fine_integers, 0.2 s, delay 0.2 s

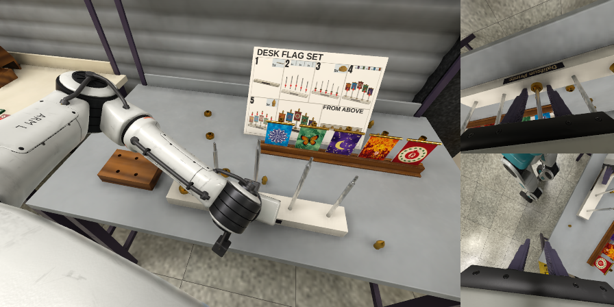R 300 -361 338, 0 1 -100, 87 50 0, 38. L 435 101 56, 57 3 -82, -5 100 0, 51. Base. Head 25 48. Camera 142 33 559, 61 28 -74, 42 -91 0
30021,-36118,33839,-15774,-27143,-80,3838,43465,10090,5636,-616,25279,249,5068,0,0,0,4359,8357

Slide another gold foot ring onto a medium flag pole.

30022,-36118,33833,-15773,-27143,-78,3838,43287,10163,6771,-623,25267,246,5079,0,1,3,4335,8347
